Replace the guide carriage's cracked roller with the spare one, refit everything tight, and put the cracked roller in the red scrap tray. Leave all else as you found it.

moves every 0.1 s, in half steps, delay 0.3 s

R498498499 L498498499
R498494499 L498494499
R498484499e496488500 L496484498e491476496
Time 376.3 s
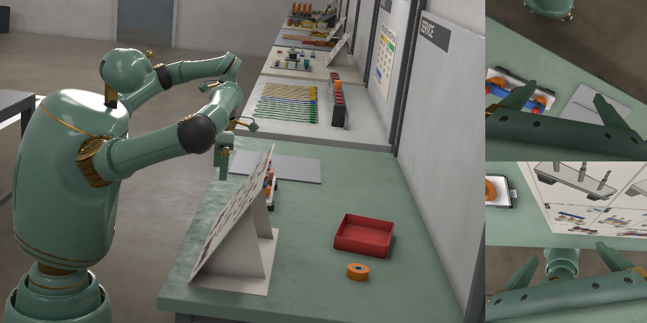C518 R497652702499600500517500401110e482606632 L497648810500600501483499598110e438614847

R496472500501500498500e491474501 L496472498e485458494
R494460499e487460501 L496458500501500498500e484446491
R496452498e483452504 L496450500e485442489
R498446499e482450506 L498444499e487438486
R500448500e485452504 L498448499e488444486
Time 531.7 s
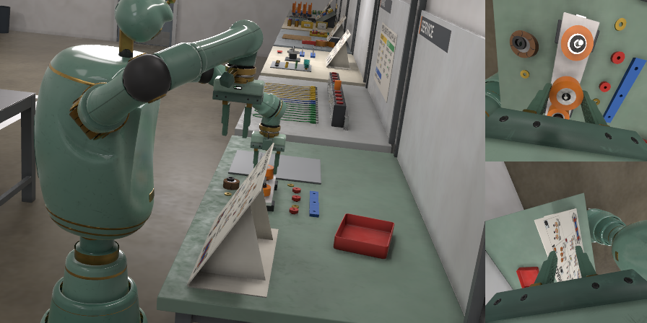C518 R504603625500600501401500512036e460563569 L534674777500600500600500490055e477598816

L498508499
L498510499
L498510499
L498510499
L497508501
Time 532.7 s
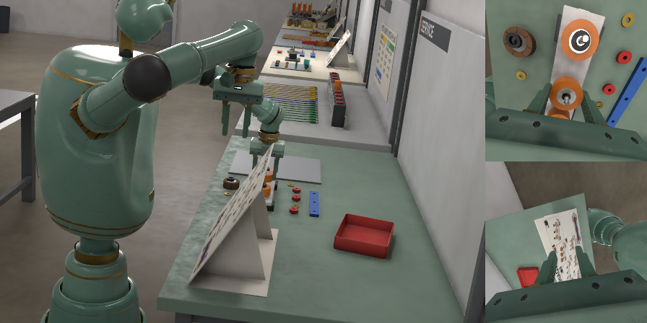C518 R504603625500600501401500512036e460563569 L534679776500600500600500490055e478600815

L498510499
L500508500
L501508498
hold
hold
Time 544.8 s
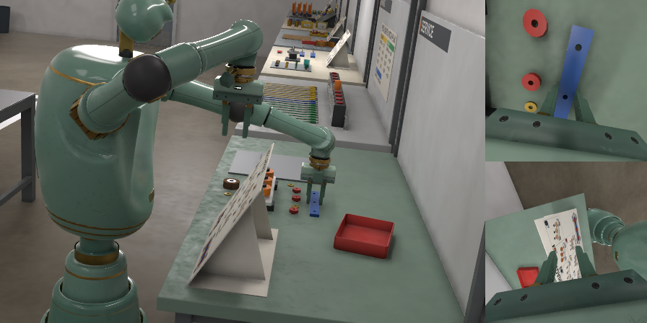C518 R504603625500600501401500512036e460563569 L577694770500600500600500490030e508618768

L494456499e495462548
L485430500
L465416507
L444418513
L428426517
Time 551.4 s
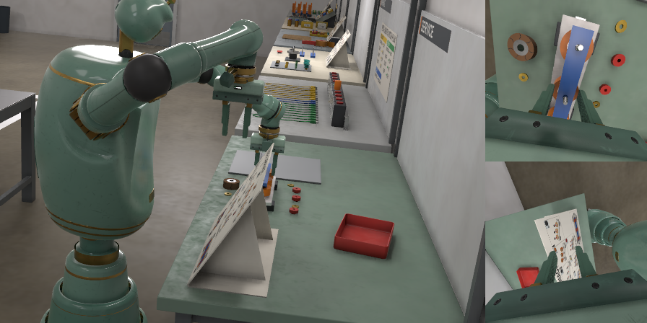C518 R504603625501600501401501512036e460563570 L534674779501600500599499490045e475598817

L529458478501522503500
L554474460500542500500
L574500444500564500500
L580528439500578500500
L576554439500582500500
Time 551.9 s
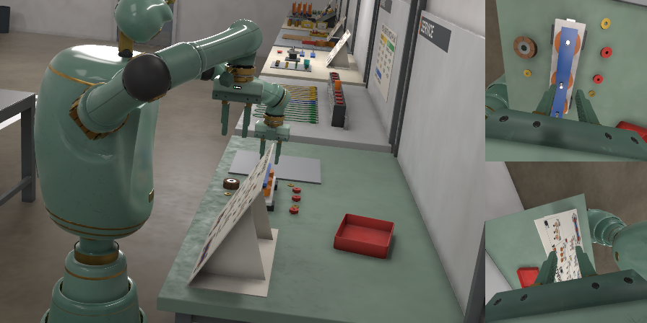C518 R504603625501600500401501512036e460563570 L540663774500600500596500473038e481595813

L561572448501582498500e558544431
L546582463499582497500e536548446
L531582478499584497500e525552456
L515566491499582497500
L505546498499576497500
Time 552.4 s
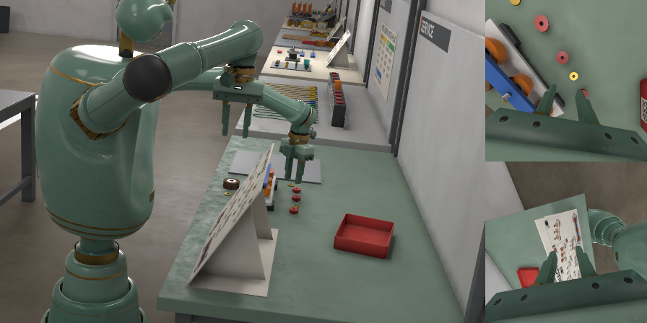C518 R504603625501600500401501512036e460563570 L558678760499600500552501414038e498605795

L499524502499560497500
L499508502501540498500
L499500502501518498500
L500500500
L500500500500500500500
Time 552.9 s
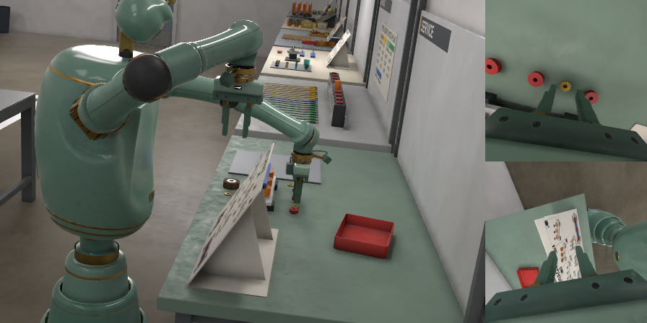C518 R504603625501600501401501512036e460563570 L560689760499600500493500400038e499613791

hold
hold
L497512501
L497526501498500499500
L497528501
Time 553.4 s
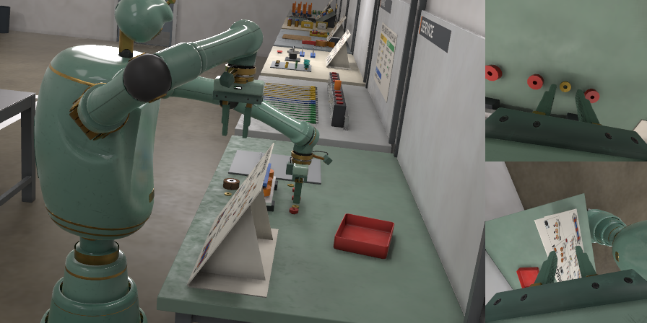C518 R504603625501600501401501512036e460563570 L561689759500600500491500400038e499613791

L499522502500500500500
L499512502
L500504500
hold
hold
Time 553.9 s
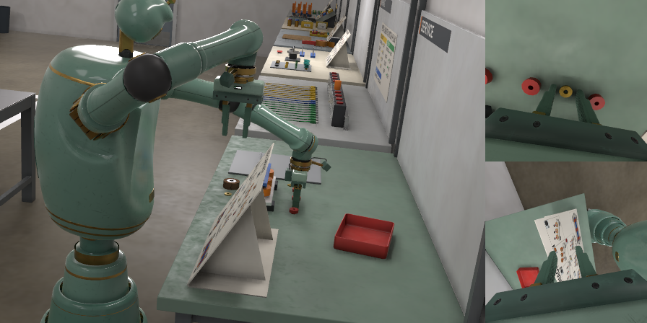C518 R504603625501600501401501512036e460563570 L560695760500600500491499400038e499616790

L500502500500500500474
hold
hold
hold
hold
hold
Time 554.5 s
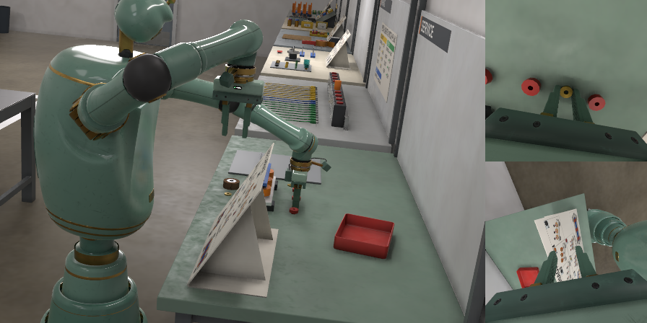C518 R504603625501600501401501512036e460563570 L560695760500600500491500400023e499616790

L498500499
L498492499
L497478501
L493446501
L487420499e493454527
L474408495e489446532
L458404491
L437412490
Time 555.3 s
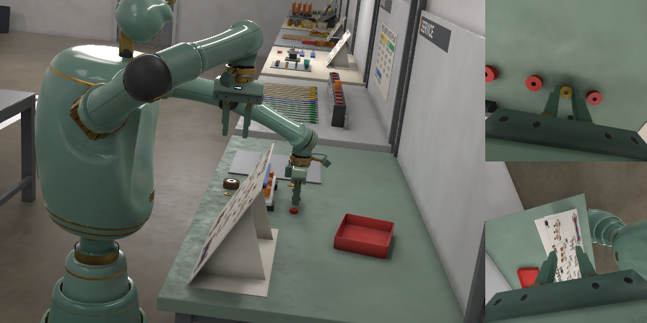C518 R504603625501600501401500512036e460563570 L559687760500600499491500400023e498610794

L421426490
L414450492
L415474490
L436500492
L458518495
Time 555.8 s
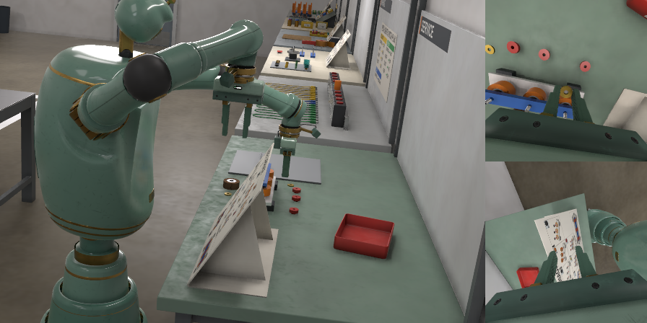C518 R504603625501600501401500512036e460563570 L544664757501600500491500400023e489599806

L477524499
L491518501
hold
hold
hold
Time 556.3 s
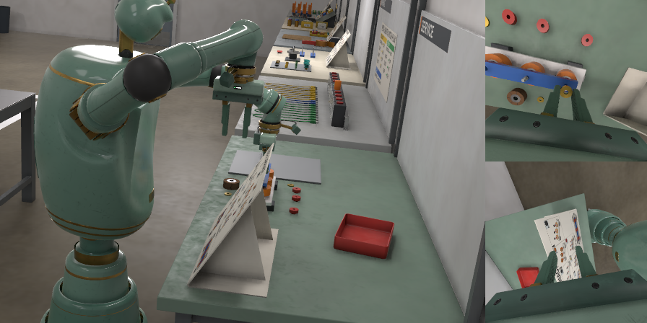C518 R504603625501600501401500512036e460563570 L532667756500600500491500400023e485600810

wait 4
L497500501
L497502501
L497506501
L498508499
L498510499
L500510500
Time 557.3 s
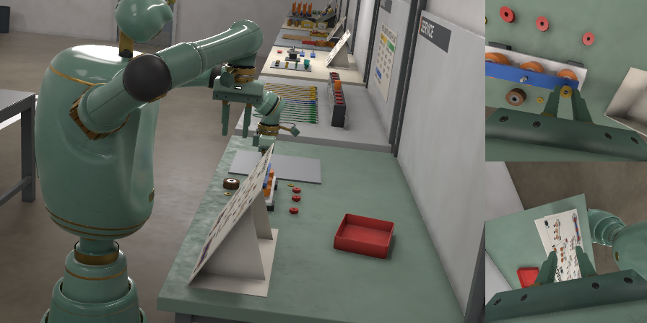C518 R504603625501600501401501512036e460563570 L532667756500600500491500400023e485601810

L500510500
L500510500
L498512499
L498512499
L498510499
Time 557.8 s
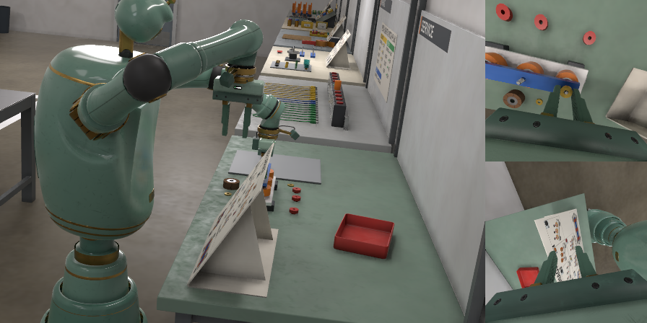C518 R504603625501600501401501512036e460563570 L532670756500600500491499400023e485602810

L500506500
hold
L497502501
hold
hold
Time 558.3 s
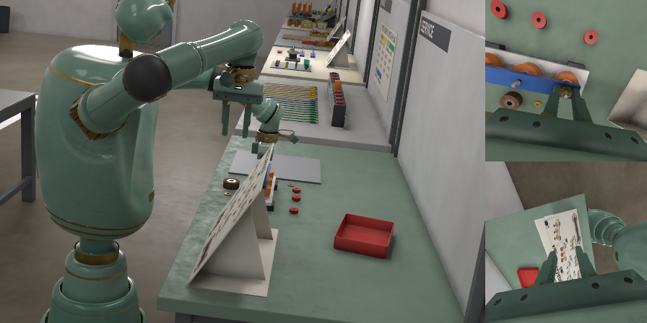C518 R504603625501600501401501512036e460563570 L532673756500600499491499400023e485603809

L500500500
hold
hold
hold
L500500500500500500515
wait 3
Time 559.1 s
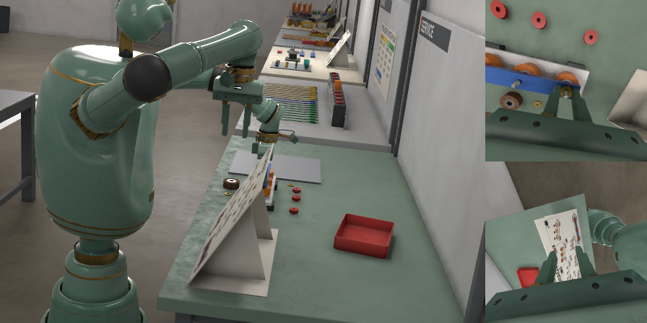C518 R504603625501600501401501512036e460563570 L532673756500600500491499400026e485603809

L498496499
L500490500
L500480500
L500466500
L492456508
L470456524
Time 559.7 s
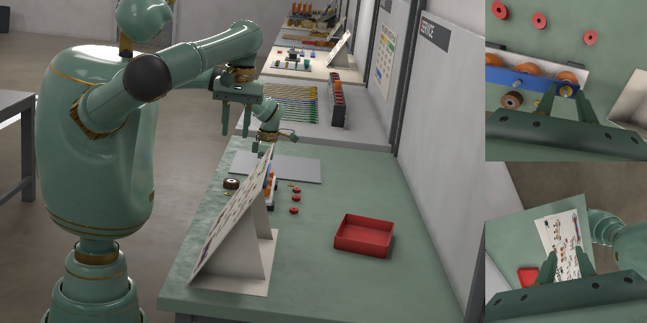C518 R504603625501600501401501512036e460563570 L532671756500600499491499400038e485603809

L447472543
L424504555
L416540560
L423566558
L439580550
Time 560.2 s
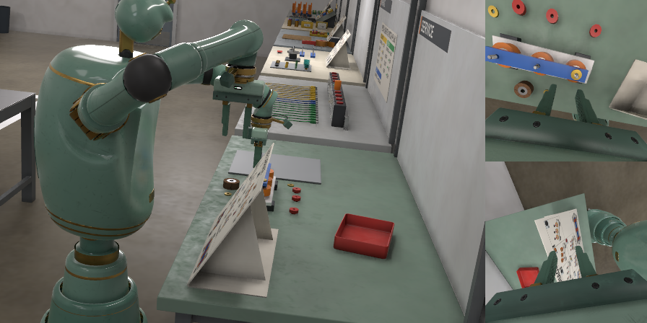C518 R504603625501600501401500512036e460563570 L521664764500600499491499400038e474600818

L456586538
L470578524
L484554513
L493534506
hold
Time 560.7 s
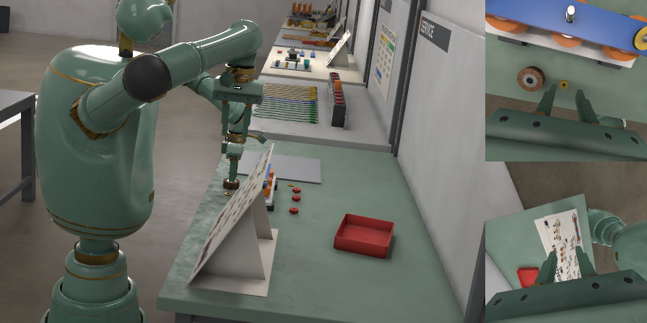C518 R504603625501600501401501512036e460563570 L507685776500600499491499400038e460604824

hold
hold
L500500500
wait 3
L495512496
L493524495
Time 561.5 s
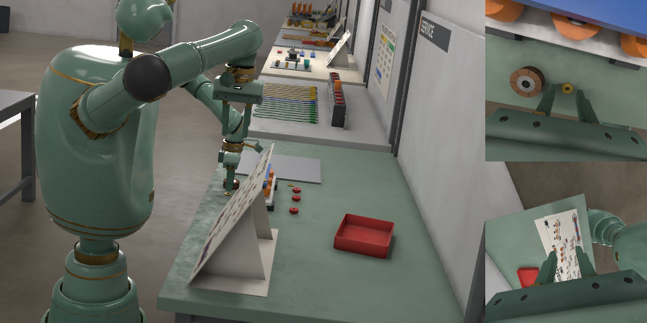C518 R504603625501600501401501512036e460563570 L506689777500600500491499400038e460605824

L495526496
L498522499
L500512500
hold
hold
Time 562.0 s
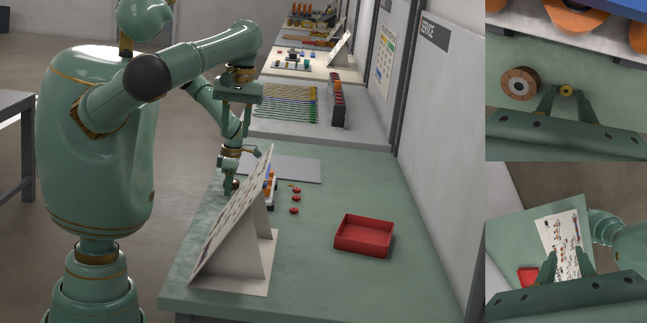C518 R504603625501600501401501512036e460563570 L505694776499600499491499400038e461607823

hold
L498500499500500500474
hold
hold
hold
hold
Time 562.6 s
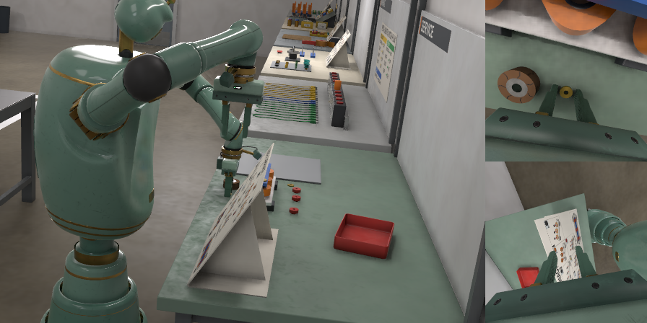C518 R504603625501600501401501512036e460563570 L505695776500600500491500400023e461607823

hold
L500496500
L500486500
L502462501
L506432501
L517412501
L534406501
L554412501e522480494
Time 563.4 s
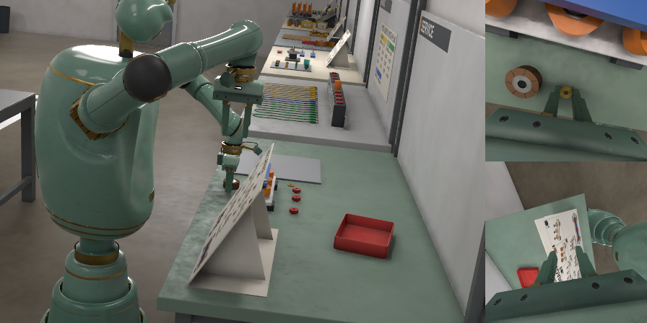C518 R504603625501600501401501512036e460563570 L506686776500600499491499400023e459605824

L573424503e540480487
L585442506500500500500e552484479
L586466506
L574490505
L552512505
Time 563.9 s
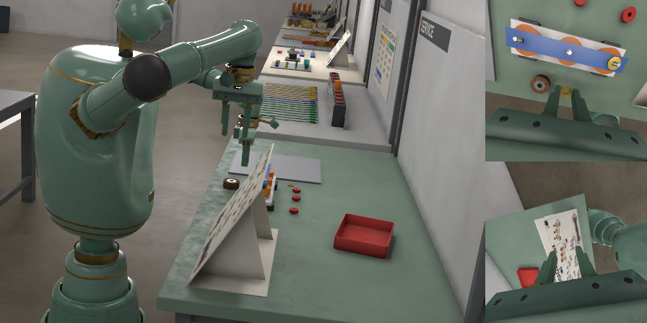C518 R504603625501600500401501512036e460563570 L521665777499600499490499400023e466600822

L530520502
L511518500
L501510498
L498504499
hold
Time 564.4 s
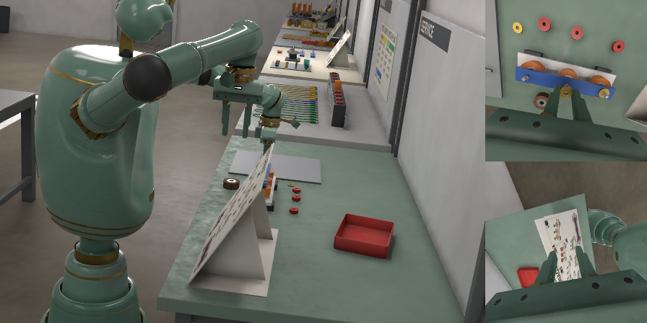C518 R504603625501600500401501512036e460563570 L534667778500600499491499400023e475601817

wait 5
L498500499
L499502497
L499504497
L499508497
L498510499
L498510499
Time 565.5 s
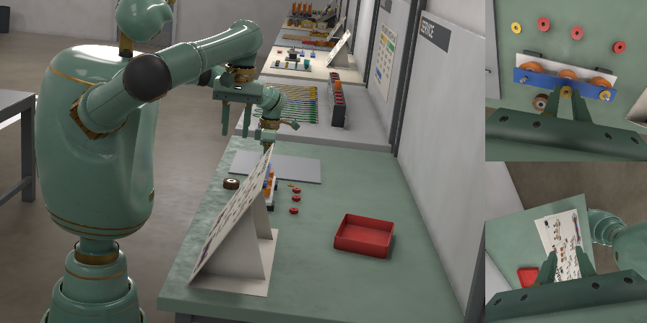C518 R504603625501600501401501512036e460563570 L534668777500600499491499400023e475601817

L500510500
L500510500
L498510499
L498510499
L500510500
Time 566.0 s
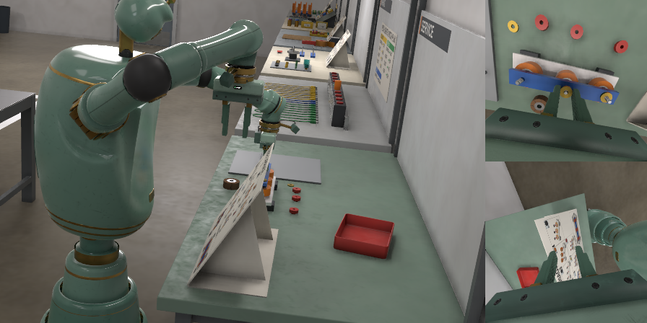C518 R504603625501600501401501512036e460563570 L534671777500600499491499400023e475602817

L499510502
L500496500
hold
hold
hold
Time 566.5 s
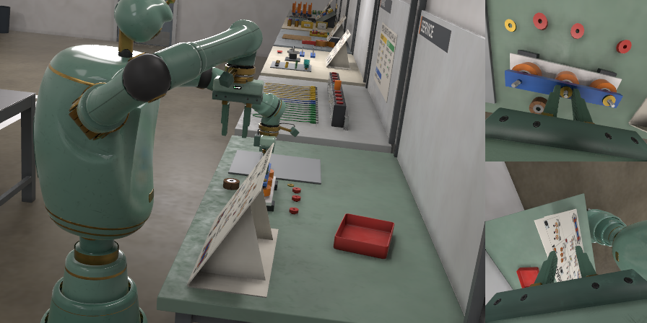C518 R504603625501600501401501512036e460563570 L534673777500600499490499400023e475603817

hold
hold
L498498499500500500515
hold
hold
L500500500
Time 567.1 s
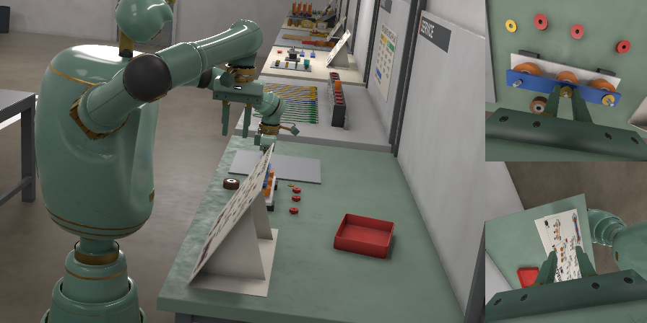C518 R504603625501600501401501512036e460563570 L534672777500600499491499400023e475603817

L500488500
L500464500
L509448515500498500500
L525444539500494500500
L544458564500492500500
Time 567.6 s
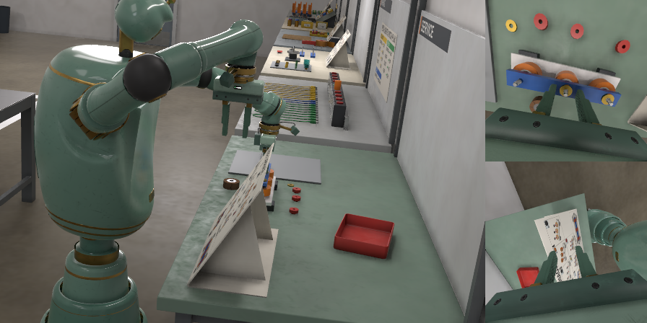C518 R504603625501600501401501512036e460563570 L534670777500600499491499400038e475602817

L560484580500488500500
L566514585500484500500
L568536585502484501500
L563554581503484499500
L554572573501484498500
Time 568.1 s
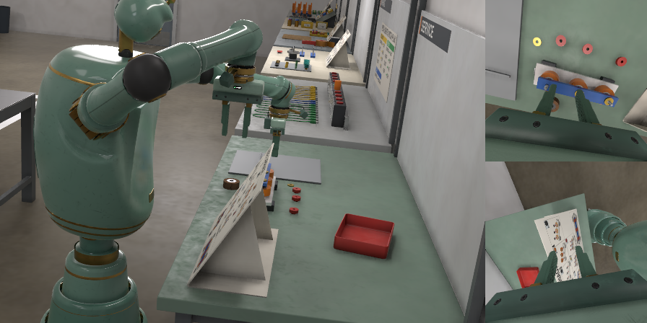C518 R504603625501600501401501512036e460563570 L545661792500600499498499400038e478600815

L540584558501484498500
L528590540503484497500e538538457
L517580522503486497500
L508556508503490497500
L501532503503494499500
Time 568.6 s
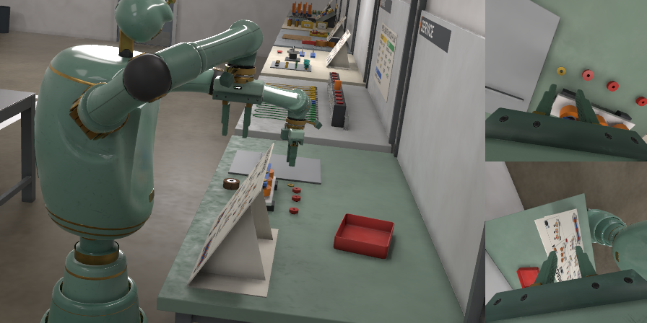C518 R504603625501600500401501512036e460563570 L559679811499600498514498401038e490610804

L500512500
L500504500
hold
hold
hold
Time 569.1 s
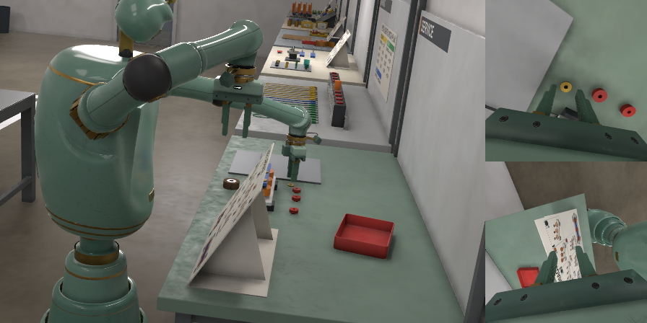C518 R504603625501600501401501512036e460563570 L560689813500600499520499402038e492614800

L497512501
L497524501
L498528499
L499522497
L498512499
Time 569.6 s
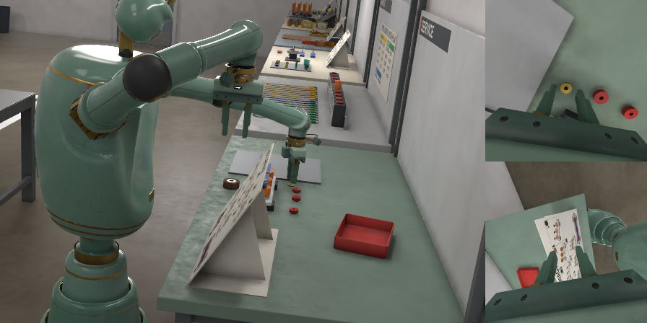C518 R504603625501600501401501512036e460563570 L560692813500600500520500402038e493615799

hold
hold
hold
L498502499500500500474
hold
hold
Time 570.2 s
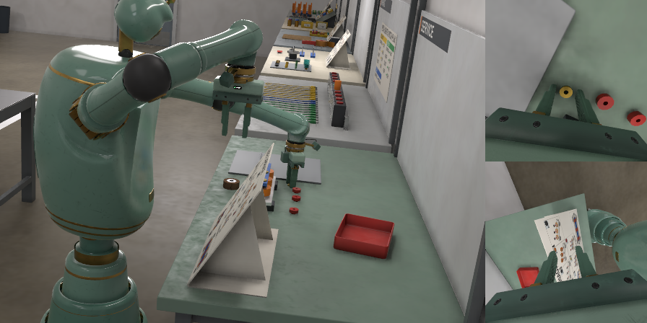C518 R504603625501600501401501512036e460563570 L560695813500600499520500402038e493617798

L500500500500500500507
hold
hold
hold
hold
